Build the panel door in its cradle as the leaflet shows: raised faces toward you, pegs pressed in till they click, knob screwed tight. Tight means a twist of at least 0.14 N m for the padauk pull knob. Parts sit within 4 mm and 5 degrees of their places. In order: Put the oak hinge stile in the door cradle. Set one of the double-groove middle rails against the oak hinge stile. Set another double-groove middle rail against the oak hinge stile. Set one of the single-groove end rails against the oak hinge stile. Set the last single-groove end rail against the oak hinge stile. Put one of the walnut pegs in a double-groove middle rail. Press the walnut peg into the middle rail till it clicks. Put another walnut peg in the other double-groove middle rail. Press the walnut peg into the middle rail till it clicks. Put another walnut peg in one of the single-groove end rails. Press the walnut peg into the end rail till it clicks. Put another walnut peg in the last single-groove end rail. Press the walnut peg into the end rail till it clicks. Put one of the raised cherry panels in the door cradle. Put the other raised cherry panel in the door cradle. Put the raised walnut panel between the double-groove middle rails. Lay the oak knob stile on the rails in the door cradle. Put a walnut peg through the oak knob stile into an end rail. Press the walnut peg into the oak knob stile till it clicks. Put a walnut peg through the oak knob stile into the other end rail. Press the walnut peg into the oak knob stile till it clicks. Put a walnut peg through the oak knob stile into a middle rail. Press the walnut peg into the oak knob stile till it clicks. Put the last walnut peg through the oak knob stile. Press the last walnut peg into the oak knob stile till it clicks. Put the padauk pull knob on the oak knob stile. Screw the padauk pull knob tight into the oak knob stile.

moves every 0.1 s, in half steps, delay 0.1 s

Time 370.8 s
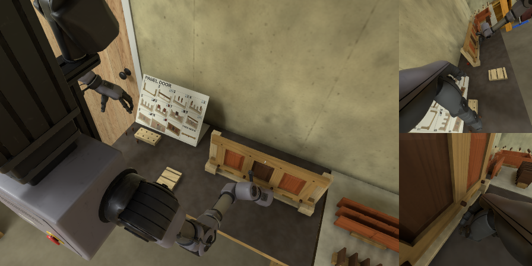C548 R584776407500587550598510481000t515537624i521557626m505544574r489540566l473538559e506710329 L417691456499600500400499493096t515512623i526395624m505394625r484394622l460398603e344687415

R500518500
R500516500
R500516502
R500514500
R500510496
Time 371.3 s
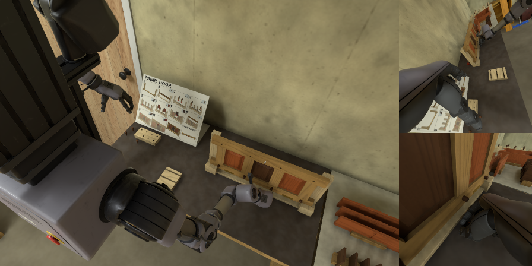C548 R584781407499587550598511483000t515537624i521557626m505544574r489540566l473538559e507710331 L417691456499600500400499493096t515512623i526395624m505394625r484394622l460398603e344687415

R498506492
R501502488
R499502486
R499502484t499499500
R499500482
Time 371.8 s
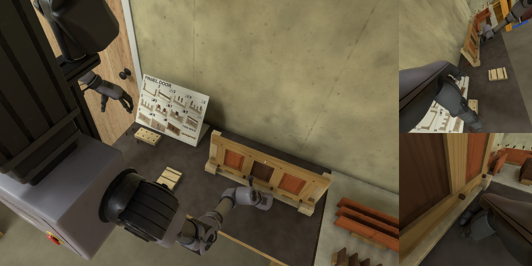C548 R584781405500587550598510483000t516537624i521557626m505544574r489540566l473538559e507710330 L417691456499600500400499493096t515512623i526395624m505394625r484394622l460398603e344687415

R499500480t498499500
R499500482
R499502484
R501502482t499500500
R501502482
